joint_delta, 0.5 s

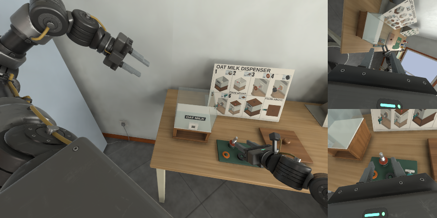R joints 43 26 -54 101 -39 -35 -116, 596 -26 96, 55 61 -57, 74 -67 0, 48. L joints 43 90 -11 123 -65 26 -2, 440 403 391, 51 -57 -65, 39 -52 76, 46. Torso joints 795. Base. Camera 113 49 654, 56 43 -71, 61 -79 0

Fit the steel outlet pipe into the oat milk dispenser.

R504442477397557525431488 L603346421483444447687500 B500500500
